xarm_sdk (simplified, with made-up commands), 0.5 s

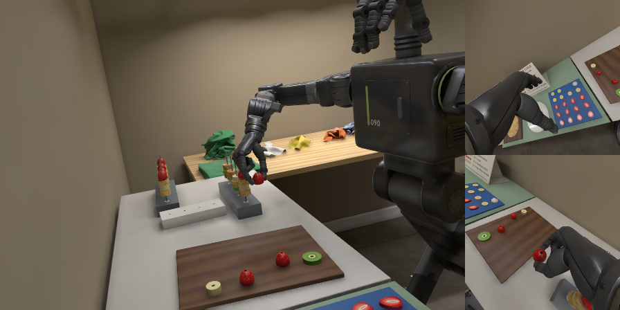R 381 -175 159, -8 37 -93, 97 22 0, 15, tips 16 26 124, 15 67 125, 7 45 62, -10 42 56, -22 42 50. L 361 328 484, 0 0 -100, -100 1 0, 96, tips 15 12 123, 21 -106 124, 4 -106 125, -13 -107 122, -28 -104 102. Base. Camera 785 761 480, -33 -91 -23, -92 37 -13
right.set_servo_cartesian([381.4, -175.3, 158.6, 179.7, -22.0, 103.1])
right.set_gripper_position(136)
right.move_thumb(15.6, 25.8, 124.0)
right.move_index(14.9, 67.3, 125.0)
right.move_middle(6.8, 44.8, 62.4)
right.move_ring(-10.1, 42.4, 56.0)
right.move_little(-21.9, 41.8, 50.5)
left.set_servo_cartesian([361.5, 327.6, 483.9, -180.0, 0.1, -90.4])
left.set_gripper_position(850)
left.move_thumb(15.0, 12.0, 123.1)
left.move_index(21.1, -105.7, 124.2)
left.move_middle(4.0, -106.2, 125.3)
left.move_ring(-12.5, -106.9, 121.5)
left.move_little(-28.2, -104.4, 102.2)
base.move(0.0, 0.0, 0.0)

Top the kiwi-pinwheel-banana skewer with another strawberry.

right.set_servo_cartesian([382.3, -293.2, 197.2, 180.0, -22.1, 90.7])
right.set_gripper_position(6)
right.move_thumb(16.8, 36.4, 121.4)
right.move_index(16.3, 57.2, 122.5)
right.move_middle(6.7, 44.8, 62.3)
right.move_ring(-10.5, 41.9, 56.8)
right.move_little(-21.4, 41.4, 50.7)
left.set_servo_cartesian([361.3, 327.2, 484.1, -180.0, 0.2, -90.4])
base.move(-0.2, -0.1, 0.0)
